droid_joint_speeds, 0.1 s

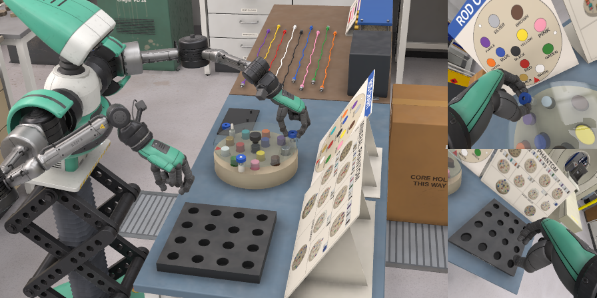R joints 103 92 -70 126 84 -80 33, 433 -341 182, 0 0 -100, 100 1 0, 31, tips 15 24 124, 23 70 125, 6 70 125, -10 40 66, -22 39 59. L joints 98 25 -82 74 58 -77 56, 669 96 97, -1 0 -100, -99 -12 1, 20, tips 16 -30 124, 24 -65 125, 6 -64 124, -10 -40 65, -21 -39 59. Torso joints 231. Base. Camera 849 -1539 1039, -20 83 -52, 98 20 -5

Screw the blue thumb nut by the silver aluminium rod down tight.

[0.01, -0.01, 0.01, 0.01, -0.01, -0.02, 0.02, 0.69, 0.000, 0.000, 0.000, 0.000, 0.000, 0.000, 0.000, 0.000, 0.000, 0.000, 0.000, 0.000, 0.000, 0.000, 0.000, -0.24, 0.12, 0.44, -0.41, 1.14, 0.49, -2.72, 0.96, -0.011, 0.005, 0.005, 0.002, 0.012, -0.004, 0.000, 0.000, 0.000, 0.000, 0.000, -0.015, 0.000, 0.000, 0.000, 0.000, 0.000, 0.000, 0.00]
